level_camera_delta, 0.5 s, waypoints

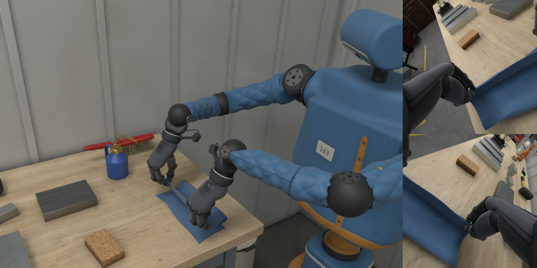R -86 678 991, 20 97 13, -80 24 -55, 0, tips 16 43 122, 24 56 124, 6 54 123, -13 51 121. L 30 676 806, 14 97 19, 81 -22 54, 0, tips 17 -44 122, 24 -56 125, 6 -54 124, -13 -51 121. Camera 742, 2 45 89, 100 -3 0

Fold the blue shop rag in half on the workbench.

R480535487504500496500t503514495i499490496m500498499r500500500 L480535486504500495500t502486494i499512496m500504498r500500500
